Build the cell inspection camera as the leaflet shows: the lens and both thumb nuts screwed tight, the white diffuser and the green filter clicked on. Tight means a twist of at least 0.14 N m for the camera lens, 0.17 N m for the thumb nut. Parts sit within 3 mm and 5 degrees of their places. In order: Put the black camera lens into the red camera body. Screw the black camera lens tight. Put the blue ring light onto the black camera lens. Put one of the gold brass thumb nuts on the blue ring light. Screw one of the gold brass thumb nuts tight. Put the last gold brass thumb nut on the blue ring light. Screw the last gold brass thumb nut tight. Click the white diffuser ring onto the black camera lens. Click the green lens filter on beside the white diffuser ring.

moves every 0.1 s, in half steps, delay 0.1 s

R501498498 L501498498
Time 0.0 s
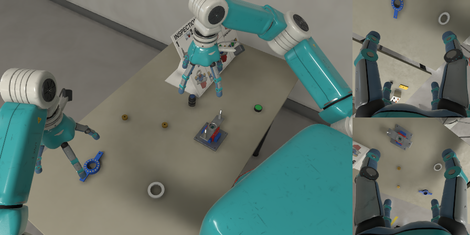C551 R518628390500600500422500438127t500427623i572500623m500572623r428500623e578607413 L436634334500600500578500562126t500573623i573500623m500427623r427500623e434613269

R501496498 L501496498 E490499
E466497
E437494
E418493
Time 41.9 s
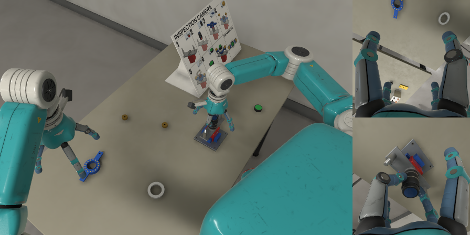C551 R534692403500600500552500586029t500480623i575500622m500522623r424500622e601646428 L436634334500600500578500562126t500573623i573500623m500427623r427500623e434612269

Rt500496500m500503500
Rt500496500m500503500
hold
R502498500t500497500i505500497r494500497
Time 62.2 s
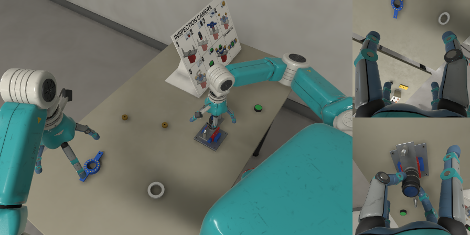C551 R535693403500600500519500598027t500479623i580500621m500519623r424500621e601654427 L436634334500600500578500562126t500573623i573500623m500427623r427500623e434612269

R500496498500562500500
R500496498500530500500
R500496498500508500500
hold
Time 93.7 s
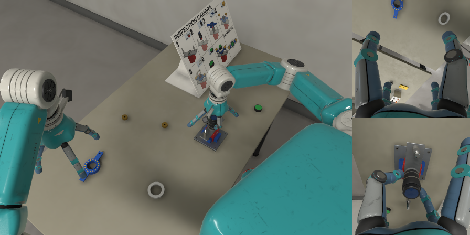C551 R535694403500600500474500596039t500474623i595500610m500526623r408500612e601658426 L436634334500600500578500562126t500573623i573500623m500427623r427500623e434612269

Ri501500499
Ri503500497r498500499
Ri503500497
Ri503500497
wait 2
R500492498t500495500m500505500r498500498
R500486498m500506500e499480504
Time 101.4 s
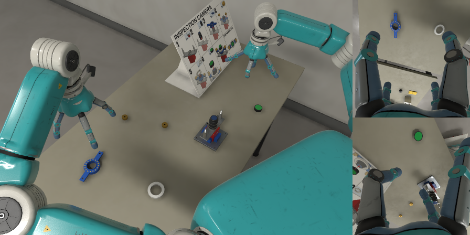C551 R572664440500600500451500413051t500468623i593500611m500532623r405500610e640627416 L443634357500600500589500546126t500573623i573500623m500427623r427500623e429612295

R500498498 L500498498 B502489474
B503487477
B503487477
B502486481
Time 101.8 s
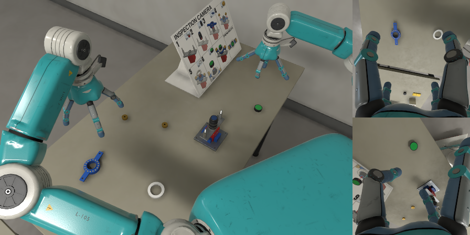C551 R582664439500600500444500417051t500468623i593500611m500532623r405500610e647627410 L447634367500600500592500539126t500573623i573500623m500427623r427500623e428612305

B502485482
B502484480
B502483483
R498498498 L500498498 B502482484
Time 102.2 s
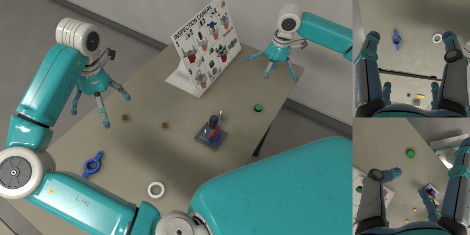C551 R589664438500600500440500420051t500468623i593500611m500532623r405500610e653627405 L450634373500600500594500534126t500573623i573500623m500427623r427500623e428612312

R502496498 L502498498 B502482486
B502481489
B502480491
B501480493
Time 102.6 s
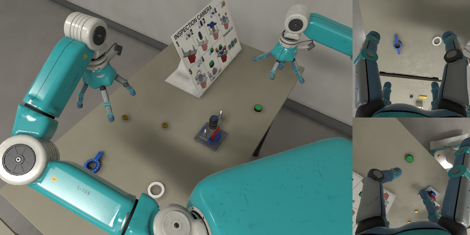C551 R594664437500600500437500423051t500468623i593500611m500532623r405500610e656627402 L453634378500600500595500530126t500573623i573500623m500427623r427500623e428612318

R500498498 B501480495
L499496496
hold
hold
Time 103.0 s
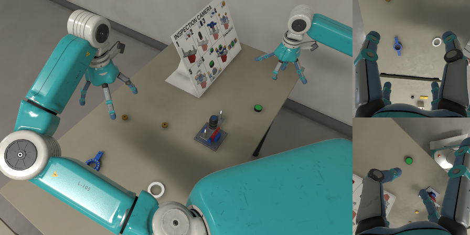C551 R595665437500600500436500423051t500468623i593500611m500532623r405500610e657627401 L453634379500600500596500529126t500573623i573500623m500427623r427500623e428612319

R500496498
hold
hold
hold
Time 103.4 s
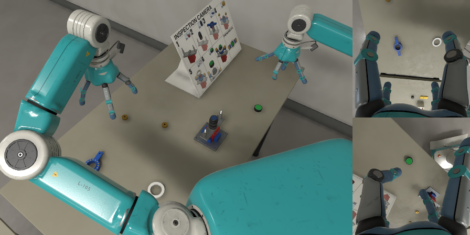C551 R595665437500600500436500423051t500468623i593500611m500532623r405500610e657627401 L453634379500600500596500529126t500573623i573500623m500427623r427500623e428612319

hold
B500500500 E506500
E527501
R501496498 E558501
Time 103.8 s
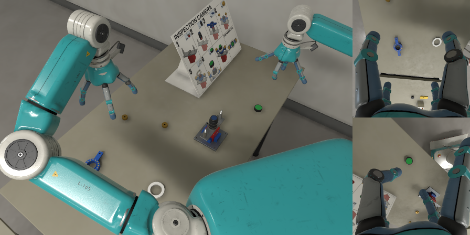C551 R595665437500600500436500423051t500468623i593500611m500532623r405500610e657627401 L453634379500600500596500529126t500573623i573500623m500427623r427500623e428612319

E592502
E619503
E634503
E635503
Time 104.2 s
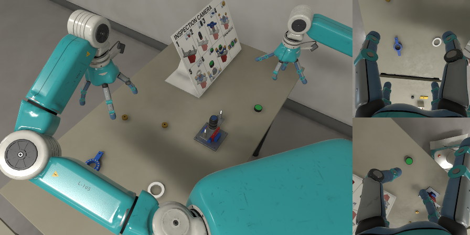C551 R595665437500600500436500423051t500468623i593500611m500532623r405500610e657627401 L453634379500600500596500529126t500573623i573500623m500427623r427500623e428612319

E622502
E595502
E559501
hold
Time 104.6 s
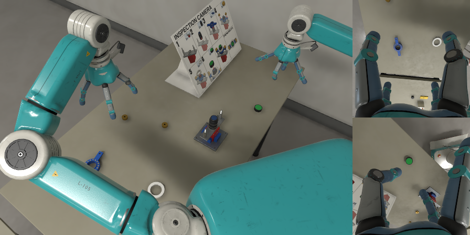C551 R595665437500600500436500423051t500468623i593500611m500532623r405500610e657627401 L453634379500600500596500529126t500573623i573500623m500427623r427500623e428612319

hold
hold
hold
hold
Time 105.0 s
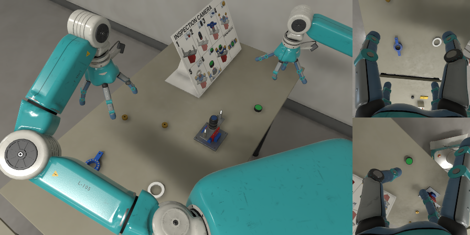C551 R595665437500600500436500423051t500468623i593500611m500532623r405500610e657627401 L453634379500600500596500529126t500573623i573500623m500427623r427500623e428612319

hold
L493508496t500497500i496500500m500504500r504500500e496498489
L485522492t500488500i488500500m500512500r512500500e493496478
L480530490500498500500t500488500i488500500m500512500r512500500e491496471
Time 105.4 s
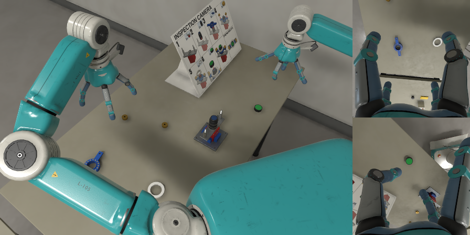C551 R595665437500600500436500423051t500468623i593500611m500532623r405500610e657627401 L452637379500600500596500529123t500569623i568500624m500432624r432500624e427612317

L475534489t500490500i489500500m500511500r511500500e490498469
L471540488t500493500i489500500m500511500r511500500
L465544485500498500500t500494500i489500500m500511500r511500500
L462548485t500495500i489500500m500511500r511500500
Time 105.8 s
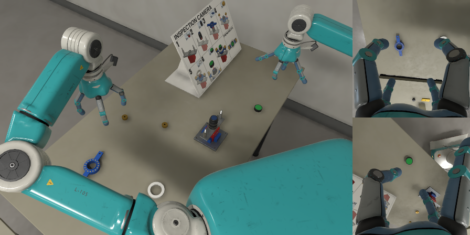C551 R595665437500600500436500424051t500468623i593500611m500532623r405500610e657627401 L445646376500600499595500530097t500556624i554500624m500446624r446500624e424613310

L462552485500498500500t500495500i496500500m500504500r504500500
L462556485500496500500t500493500i496500500m500504500r504500500
L462558482t500492500i497500500m500503500r503500500
L459560483501498501500t500495500i486500499m500514499r514500499
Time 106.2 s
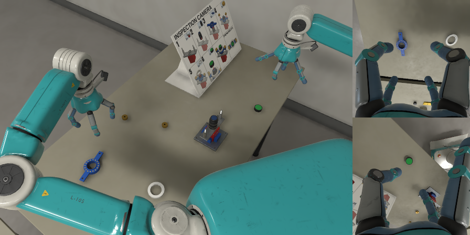C551 R595665437500600500436500423051t500468623i593500611m500532623r405500610e657627401 L437659374500600499595500532083t500549624i548500623m500452623r452500623e421618304

L458564481501498501500t500501500i498500500m500502500r502500500
L461566481500498500500t500499500
L465566482500498500500
L469566486500496500500
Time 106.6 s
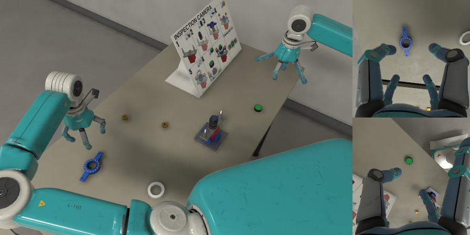C551 R595665437500600500436500423051t500468623i593500611m500532623r405500610e657627401 L428674370500600500594500533078t500547624i545500623m500455623r455500623e419622298

L474566487
L478566491
L484564494501498501500
L491562498
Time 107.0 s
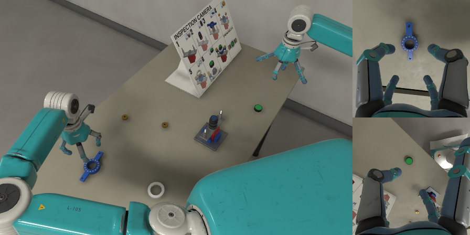C551 R595665437500600500436500423051t500468623i593500611m500532623r405500610e657627401 L423689368500600500594500535078t500546624i545500623m500455623r455500623e418626297

L497558497500498500500
L499552499500498500500
L501546499
L503540500500498500500
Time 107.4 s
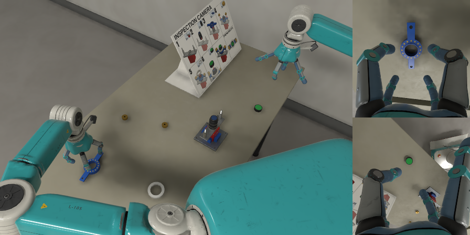C551 R595665437500600500436500423051t500468623i593500611m500532623r405500610e657627401 L423701368500600500593500536078t500546624i545500623m500455623r455500623e418631298

L501532499
L501516499
hold
hold
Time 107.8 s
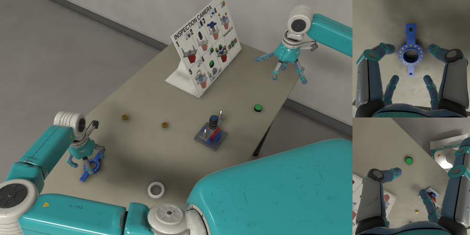C551 R595665437500600500436500423051t500468623i593500611m500532623r405500610e657627401 L423706369500600499593500537078t500546624i545500623m500455623r455500623e418633299

hold
hold
hold
L500494497
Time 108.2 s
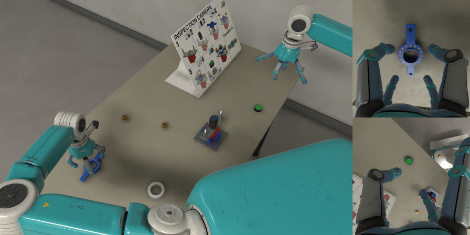C551 R595665437500600500436500423051t500468623i593500611m500532623r405500610e657627401 L423706368500600499593500537078t500546624i545500623m500455623r455500623e418633299

L500492497
hold
hold
L501496499
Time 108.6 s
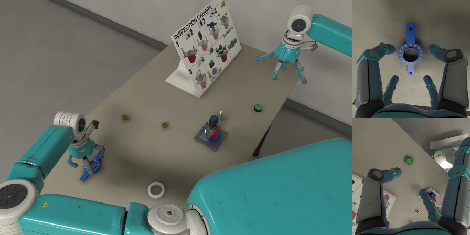C551 R595665437500600500436500423051t500468623i593500611m500532623r405500610e657627401 L423705368500600499593500537078t500546624i545500623m500455623r455500623e418632299

hold
L501498499
L501506499
L501514499
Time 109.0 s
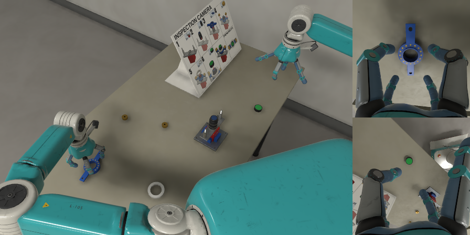C551 R595665437500600500436500423051t500468623i593500611m500532623r405500610e657627401 L423706368500600499593500537078t500546624i545500623m500455623r455500623e418633299

L500518500
L500520500503500500500
L499522499
L499522499e500506506
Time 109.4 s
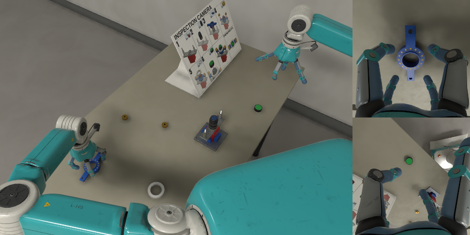C551 R595665437500600500436500423051t500468623i593500611m500532623r405500610e657627401 L423711368500600500593500537078t500546624i545500623m500455623r455500623e418635299

L500518500
L501510501
hold
hold
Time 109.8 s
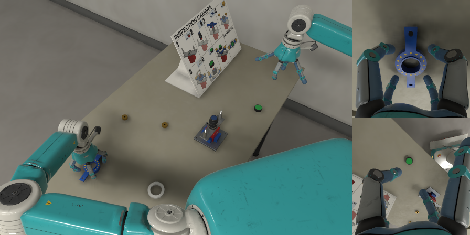C551 R595665437500600500436500423051t500468623i593500611m500532623r405500610e657627401 L423714369500600500593500537078t500546624i545500623m500455623r455500623e418636300

hold
L500498500
L499500499
L500502497
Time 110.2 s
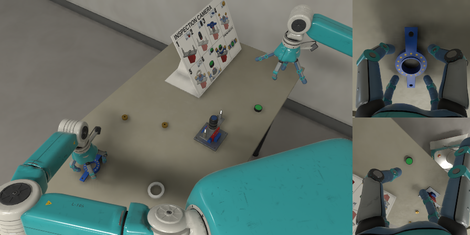C551 R595665437500600500436500423051t500468623i593500611m500532623r405500610e657627401 L423715369500600501593500537078t500546624i545500623m500455623r455500623e418636301

L500502497
hold
hold
hold
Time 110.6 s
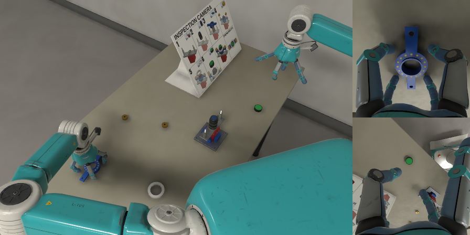C551 R595665437500600500436500423051t500468623i593500611m500532623r405500610e657627401 L423716369500600501593500537078t500546624i545500623m500455623r455500623e418636301

L501498499t500495500i495500500m500505500r505500500
L503500500
hold
Lt500492498i489500498m500511498r511500498
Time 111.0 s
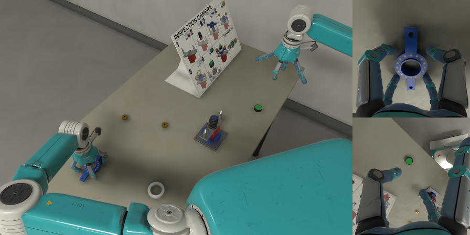C551 R595665437500600500436500423051t500468623i593500611m500532623r405500610e657627401 L423716369500600501593500537070t500542624i541500623m500459623r459500623e418637301

Lt500499500i499500500m500501500r501500500
Li501500500r499500500
Lt500497501i497500501m500503501r503500501
Lt500495500i495500500m500505500r505500500
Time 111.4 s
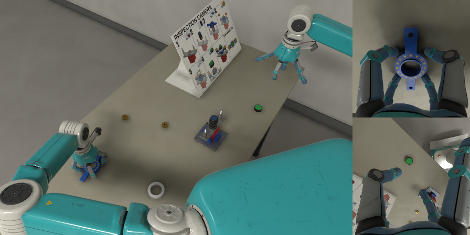C551 R595665437500600500436500423051t500468623i593500611m500532623r405500610e657627401 L423716369500600501593500537065t500539623i539500623m500461623r461500623e418637301

hold
Lt500494500i494500500m500506500r506500500
Lt500494500i499500500m500501500r501500500
Lt500496499i494500499m500506499r506500499
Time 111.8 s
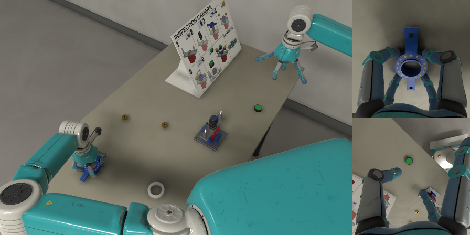C551 R595665437500600500436500423051t500468623i593500611m500532623r405500610e657627401 L423716369500600501593500537055t500534624i535500624m500465624r466500624e418637301

Lt500488496i481500494m500519494r519500494
Lt500480492i469500487m500531487r530500487
Lt500477490i466500484m500534484r533500484
Lr532500485
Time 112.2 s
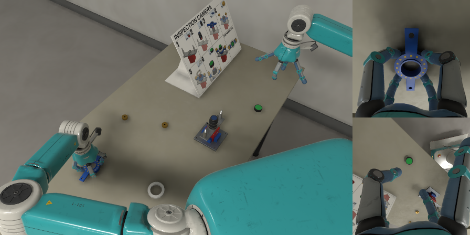C551 R595665437500600500436500423051t500468623i593500611m500532623r405500610e657627401 L423716369500600501593500537052t500532623i533500623m500467623r468500623e418637301

hold
hold
L500484500
L500470500
